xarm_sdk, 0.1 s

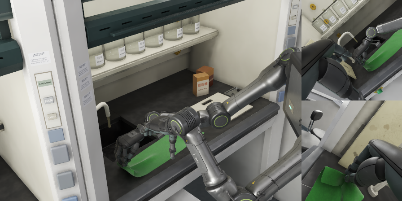R 884 -3 82, 31 26 -92, 68 61 40, 0, tips 18 45 150, 24 60 149, 4 59 150, -15 58 145, -33 60 130. L 687 205 343, 15 -20 -97, -55 80 -25, 114, tips 18 13 147, 25 -124 148, 5 -125 149, -15 -125 145, -33 -123 122. Camera 621 1296 1117, 8 -88 -47, -100 -7 -5
right.set_servo_cartesian([883.5, -2.6, 81.8, 156.3, 0.6, 131.6])
right.set_gripper_position(0)
right.move_thumb(17.9, 45.0, 149.9)
right.move_index(24.4, 60.1, 149.4)
right.move_middle(4.3, 59.3, 149.6)
right.move_ring(-14.6, 57.6, 145.0)
right.move_little(-32.7, 60.0, 130.3)
left.set_servo_cartesian([686.6, 205.0, 343.3, -165.7, 0.6, -145.0])
left.set_gripper_position(850)
left.move_thumb(17.9, 12.6, 147.0)
left.move_index(25.0, -124.1, 148.4)
left.move_middle(4.7, -124.5, 149.1)
left.move_ring(-14.9, -125.3, 144.7)
left.move_little(-33.4, -123.0, 122.4)

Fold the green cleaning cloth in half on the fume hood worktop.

right.set_servo_cartesian([900.1, 14.9, 52.3, 155.9, 3.5, 127.5])
right.move_thumb(19.2, 64.5, 143.7)
right.move_index(24.1, 54.2, 146.8)
right.move_middle(5.3, 55.7, 147.9)
right.move_little(-33.1, 60.8, 129.4)
left.set_servo_cartesian([686.4, 204.8, 343.4, -165.8, 0.6, -145.0])
left.move_index(25.1, -124.1, 148.4)
